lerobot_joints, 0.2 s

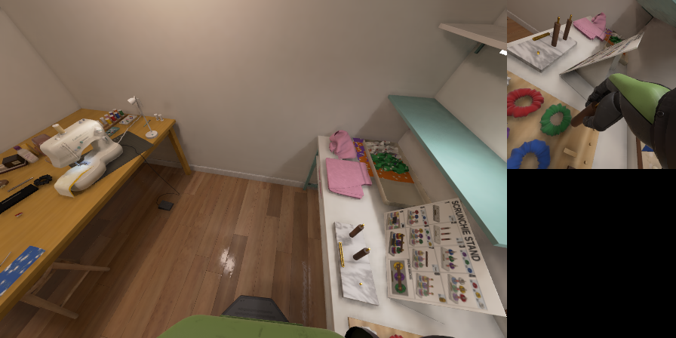R joints -55 63 45 42 70, 80 -660 910, -5 4 -100, 99 -13 -5, 18, tips 16 29 124, 24 63 126, 6 61 125, -10 42 60. Torso joints 885. Base. Head 5 48. Camera 128 6 1638, 67 6 -74, 9 -100 0
{"j1.pos": -54.9, "j2.pos": 63.2, "j3.pos": 45.4, "j4.pos": 41.7, "j5.pos": 70.4, "grip.pos": 18, "thumb_x.pos": 15.6, "thumb_y.pos": 29.4, "thumb_z.pos": 124.2, "index_x.pos": 23.7, "index_y.pos": 62.6, "index_z.pos": 125.9, "middle_x.pos": 6.2, "middle_y.pos": 61.3, "middle_z.pos": 125.5, "ring_x.pos": -9.8, "ring_y.pos": 42.0, "ring_z.pos": 60.1, "t1.pos": 884.8, "forward.pos": 0.0, "left.pos": 0.0, "turn_left.pos": 0.0, "pan.pos": 4.9, "tilt.pos": 48.0}

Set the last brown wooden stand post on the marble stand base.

{"j1.pos": -56.9, "j2.pos": 64.3, "j3.pos": 49.6, "j4.pos": 42.8, "j5.pos": 65.6, "grip.pos": 3, "thumb_x.pos": 15.5, "thumb_y.pos": 34.5, "thumb_z.pos": 123.2, "index_x.pos": 22.9, "index_y.pos": 58.2, "index_z.pos": 124.7, "middle_x.pos": 6.2, "middle_y.pos": 60.1, "middle_z.pos": 125.2, "ring_x.pos": -9.8, "ring_y.pos": 42.1, "ring_z.pos": 59.8, "t1.pos": 884.8, "forward.pos": -0.1, "left.pos": 0.0, "turn_left.pos": 0.0, "pan.pos": 5.0, "tilt.pos": 48.1}
